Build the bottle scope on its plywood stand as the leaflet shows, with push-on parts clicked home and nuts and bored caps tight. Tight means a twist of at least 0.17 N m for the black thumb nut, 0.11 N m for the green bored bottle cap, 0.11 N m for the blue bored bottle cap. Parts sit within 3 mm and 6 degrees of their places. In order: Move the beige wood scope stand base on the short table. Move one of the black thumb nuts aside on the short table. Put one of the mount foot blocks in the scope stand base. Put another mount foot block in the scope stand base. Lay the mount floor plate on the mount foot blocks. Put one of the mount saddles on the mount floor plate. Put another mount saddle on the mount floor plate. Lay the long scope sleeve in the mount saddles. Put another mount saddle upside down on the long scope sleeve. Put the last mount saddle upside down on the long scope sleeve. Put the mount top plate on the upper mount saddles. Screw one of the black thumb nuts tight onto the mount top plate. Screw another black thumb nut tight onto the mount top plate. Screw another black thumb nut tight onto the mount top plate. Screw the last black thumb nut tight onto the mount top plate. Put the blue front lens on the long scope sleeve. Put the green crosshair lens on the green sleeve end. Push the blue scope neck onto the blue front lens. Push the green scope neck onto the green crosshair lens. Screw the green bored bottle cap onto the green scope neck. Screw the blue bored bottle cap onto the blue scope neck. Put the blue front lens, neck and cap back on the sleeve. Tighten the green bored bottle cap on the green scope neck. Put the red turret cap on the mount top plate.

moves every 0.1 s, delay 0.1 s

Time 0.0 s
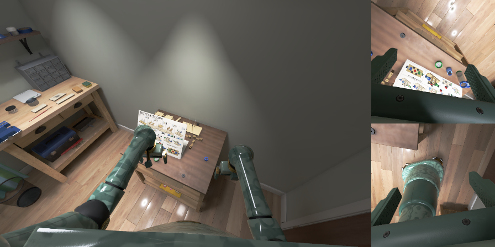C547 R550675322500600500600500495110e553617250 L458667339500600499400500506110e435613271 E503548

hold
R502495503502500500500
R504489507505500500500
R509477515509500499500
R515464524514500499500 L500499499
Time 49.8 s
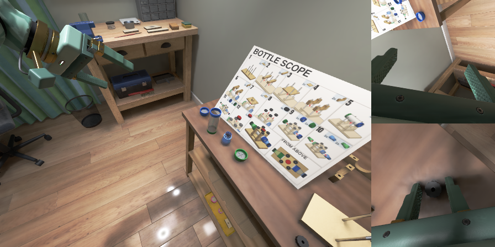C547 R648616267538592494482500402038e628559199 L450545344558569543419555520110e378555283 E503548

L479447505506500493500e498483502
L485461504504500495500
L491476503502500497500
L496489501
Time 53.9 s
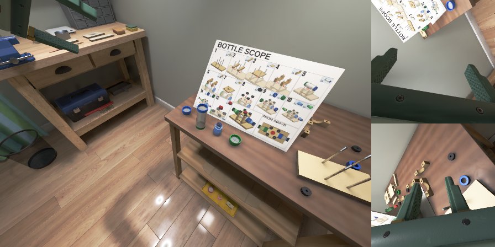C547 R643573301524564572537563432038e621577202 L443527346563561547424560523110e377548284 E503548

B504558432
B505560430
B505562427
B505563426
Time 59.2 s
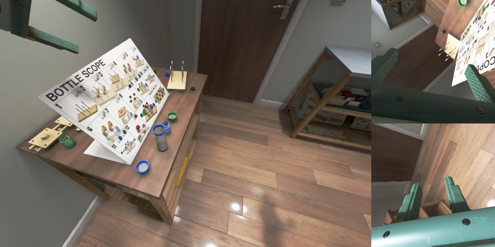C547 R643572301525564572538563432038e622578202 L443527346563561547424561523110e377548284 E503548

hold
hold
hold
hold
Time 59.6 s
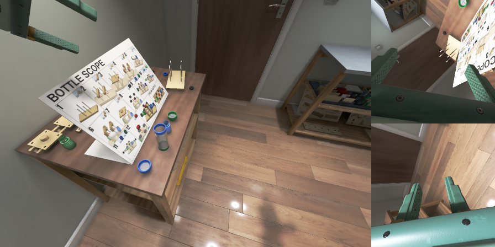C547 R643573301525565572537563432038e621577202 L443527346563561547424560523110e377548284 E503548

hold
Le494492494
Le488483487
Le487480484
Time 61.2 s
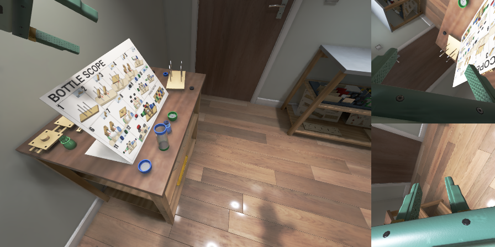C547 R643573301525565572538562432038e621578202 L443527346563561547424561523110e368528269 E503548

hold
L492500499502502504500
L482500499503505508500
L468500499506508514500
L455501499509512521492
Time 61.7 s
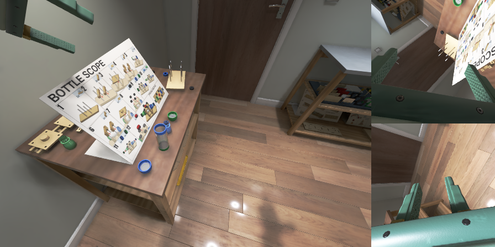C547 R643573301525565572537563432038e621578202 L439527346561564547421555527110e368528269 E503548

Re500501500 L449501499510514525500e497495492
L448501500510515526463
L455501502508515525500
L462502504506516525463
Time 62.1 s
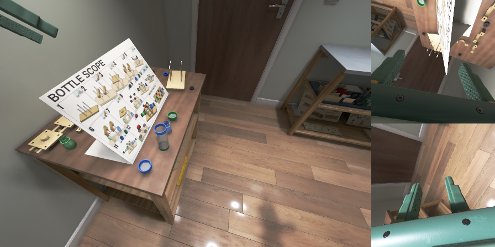C547 R643573301525564572538563432038e621578202 L416528346545577546417517553066e367526266 E503548

L467501508505516524500
L470500512505516524500
L473501518503518526500
L475504524501520526500
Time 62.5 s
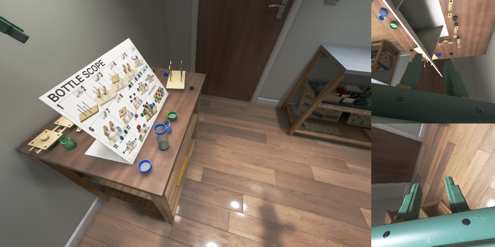C547 R643573301525564572538563432038e621578202 L403528349529585543430488570036e369524269 E503548

L479514528500521525500
L482527527498521524500
L485542522496520522500
L489554519495519520500
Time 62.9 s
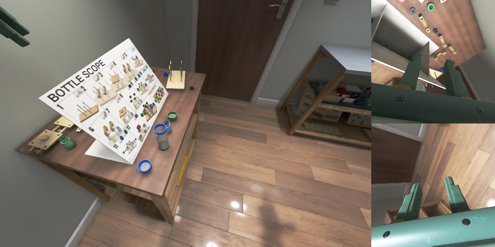C547 R643573301525565572537562432038e621578202 L393535360510593536464469588036e376523280 E503548

L491560517494518518500
L491561517494518517500e506521512
L491561517494518518500
L491561517494518518500
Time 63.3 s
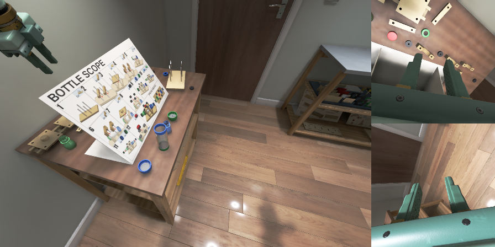C547 R643573301525565572537562432038e621577202 L388563368491596526503474596036e380534287 E503548

L492560517494518517500
L491559517494518517500
L491557517494517517500
L492552516495516516500
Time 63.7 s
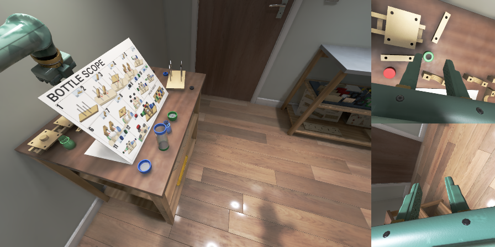C547 R643573301525565572537562432038e621577202 L385585375475594522531486594036e384542292 E503548

L495538512497512512500
L497525507498508508500
L499512503
hold
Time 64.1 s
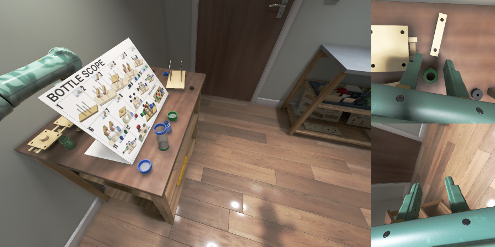C547 R643573301525565572537562432038e621577202 L382604380462590521550501587036e391550297 E503548

L500500500
L499500500500501500500
hold
hold
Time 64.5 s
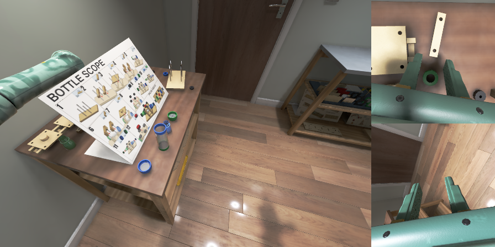C547 R643573301525565572538562432038e621577202 L382604380462590522551500586036e391550297 E503548

L498504501
L495510503
L493515505500499500500
L492517505
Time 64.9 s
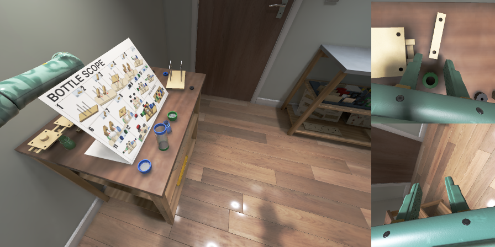C547 R643573301525565572537563432038e621577202 L381606381462590522550500586036e392551297 E503548

L493515504
L494512503
L496510502
L497508502
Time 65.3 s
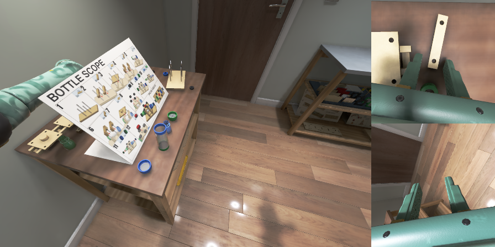C547 R643573301525565572537562432038e621577202 L377614383462590521550501587036e396555300 E503548

L498504501
L499501500
hold
L500499500501500500464
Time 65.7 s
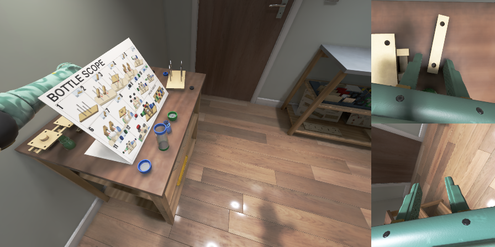C547 R643573301525565572538563432038e621577202 L377616383462590521550500587036e397555300 E503548

hold
hold
hold
L500499499
L500495499
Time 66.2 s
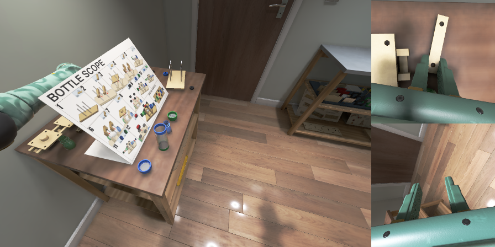C547 R643573301525565572537563432038e621577202 L377615384462590522550500587015e397555300 E503548

L500489500
L500480500e497488501
L500476499
L500479499
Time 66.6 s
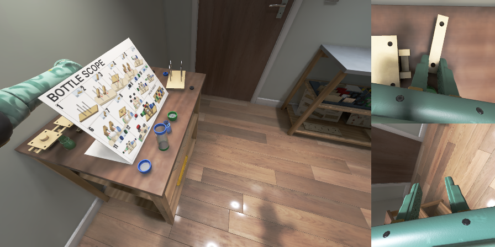C547 R643573301525565572538562432038e621577201 L377611384462590522550500587015e396553299 E503548

L500486500
L500492500
hold
hold
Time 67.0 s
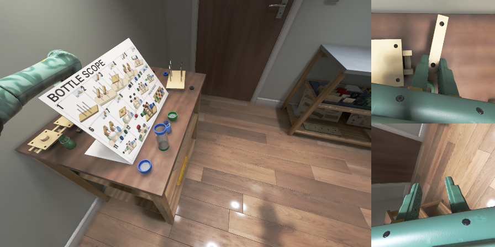C547 R643573301525565572537562432038e621577202 L377604384462590522550500587015e394550299 E503548

hold
L502491499
L505480497501501499500
L509464496504502498500
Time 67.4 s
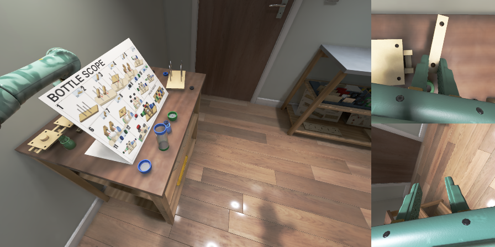C547 R643573301525565572537562432038e621577201 L378600383463590523550499586015e393548298 E503548

L512451494505503497500
L515442493505503496500
L516439493505503496500
L516438493505503496500e492475493
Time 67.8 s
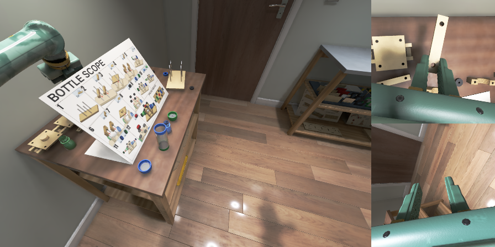C547 R643573301525564572538563432038e621577202 L384577381468589532554489583015e386540293 E503548

L516438493506503496500e494474493
L516437493506503496500
L517437493505504496500
L519439492506504496500
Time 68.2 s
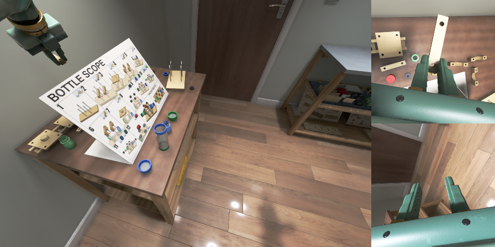C547 R643573301525564572538562432038e621578202 L391550378476588541557479579015e385529292 E503548

L524444490507504496500
L537463484509505494500
L551482477512507492500
L557494474513508492500
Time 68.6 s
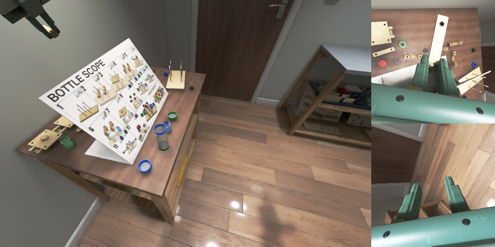C547 R643573301525565572537563432038e621577202 L404533373484583553560466572015e384524290 E503548

L559498473511507492500
L557500474509506492500
L553501475508506493500e499498498
L538501481505505496500
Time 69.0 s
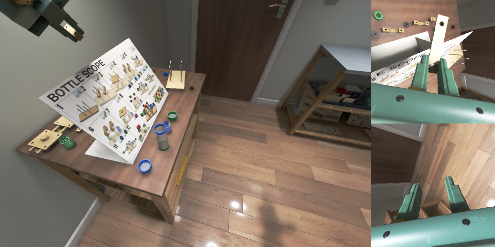C547 R643573301525565572537562432038e621577202 L431532360500573568562446557015e379526285 E503548

L525500487503503497500
L512501494
hold
L500500500
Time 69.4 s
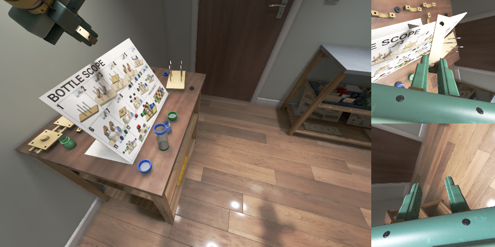C547 R643573301525565572538562432038e621578202 L438532357504571570562443554015e380525286 E503548

hold
hold
B502494501
B507485504
B512474508
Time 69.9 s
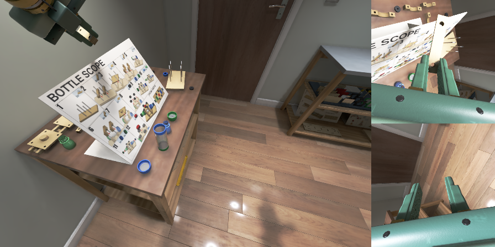C547 R643572301525564572538562432038e621578201 L438533357504571570562443554015e380526286 E503548

B516464511
B519456513
B522450515
B525445517
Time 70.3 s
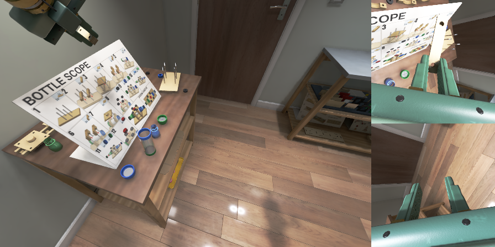C547 R643573301525564572538563432038e621578202 L438532357504571570562443554015e380526286 E503548

B527441518
L501500500 B526441518
B525443518
B524447516
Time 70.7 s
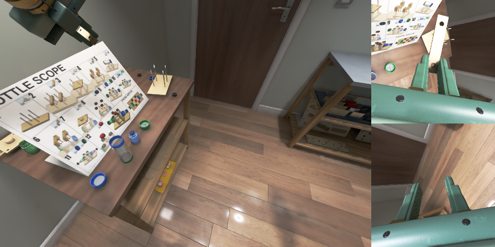C547 R643573301524565572537562431038e618578200 L438533357503571570562443554015e377525285 E503548

B522453514
B518460512
B513468510
B509479506
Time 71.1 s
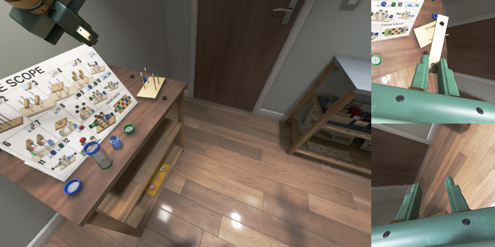C547 R643573301524565572537562431038e619577200 L438533357503571570562444554015e378525285 E503548

B505490503
B502498501
B504499501
B508498502
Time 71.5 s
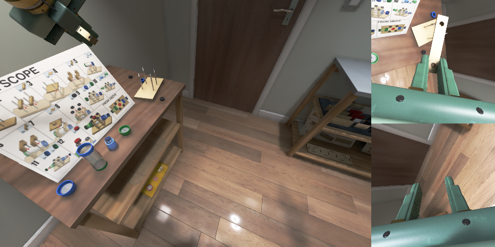C547 R643573301525564572538563432038e621578202 L438533357504571570562443554015e380525286 E503548

B511497504
B515496505
B518495506
B520494507
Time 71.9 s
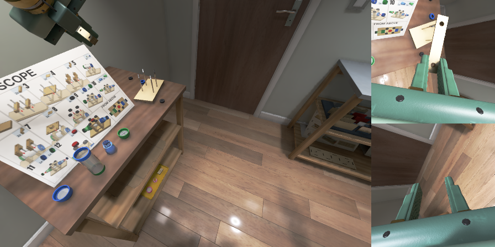C547 R643573301525564572538563432038e621578201 L438532357504571570562443554015e380526285 E503548

B523494507
B525493508
B526492509
B527492509
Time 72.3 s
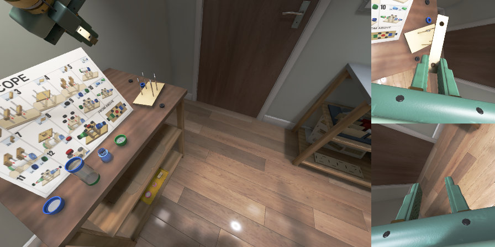C547 R643573301525565572538562432038e621578202 L438533357504571570562443554015e380525286 E503548

B527492508
B527492509
B526493509
B525493508
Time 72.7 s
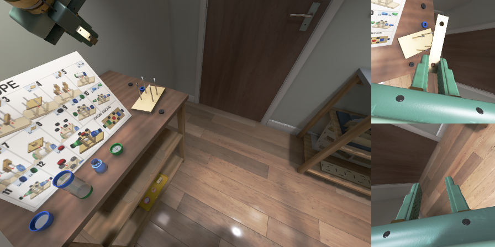C547 R643573301525565572537562432038e621578202 L438533357504571570562443554015e380525286 E503548

B523493507
B521494507
B519495506
B516496505
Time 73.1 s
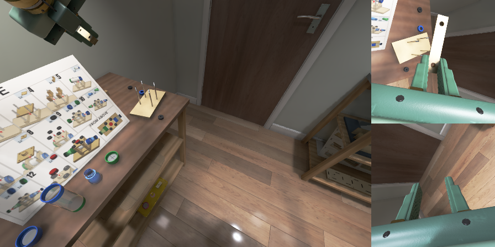C547 R643573301525565572537562431038e621578200 L438533357503571570562443554015e379525285 E503548

B512496504
B508497503
B505499502
hold
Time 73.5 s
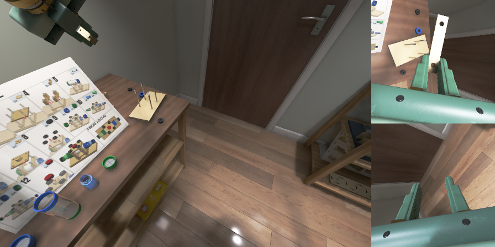C547 R643573301525565572537562432038e621578202 L438533357503571570562443554015e380525286 E503548

hold
hold
hold
hold
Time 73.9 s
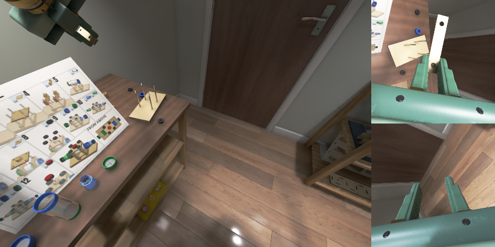C547 R643573301525565572537563432038e621578202 L438533357504571570562443554015e380525286 E503548

hold
B502499501
B507497503
B512495505
B516493506
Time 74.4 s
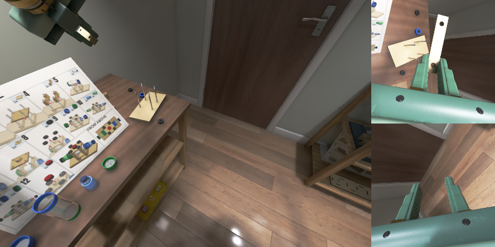C547 R643573301525564572538563432038e622578203 L438532357504571570562443554015e380526287 E503548

B520491508
B523490509
B524490510
B524490510
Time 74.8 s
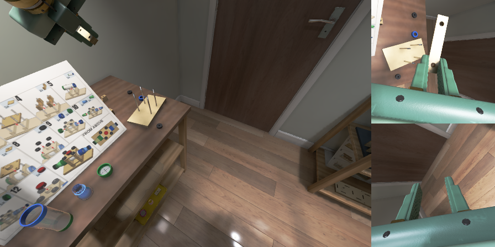C547 R643573301525565572537563432038e622578203 L438533357504571570562443554015e380525286 E503548

B524490509
B521490508
B517492507
B513495506
